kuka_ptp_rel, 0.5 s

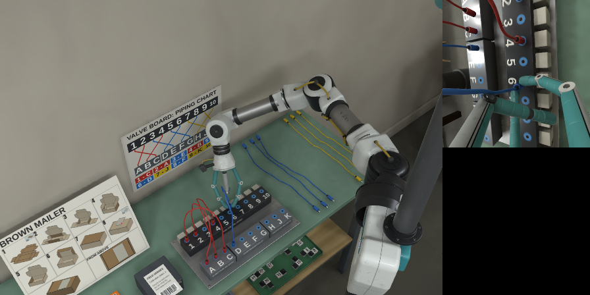R joints 88 56 -114 77 -56 74 -101, 493 -253 88, -27 41 -87, 28 -83 -48, 39, tips 0 54 154, 12 5 201, -10 4 199. Torso joints 403. Base. Camera 153 752 1565, 23 -63 -74, -95 -32 -2

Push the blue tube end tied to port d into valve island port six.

PTP_REL {A1 1.32, A2 3.21, A3 -0.09, A4 6.90, A5 -5.02, A6 -6.17, A7 2.82}
GRIP(24.4)
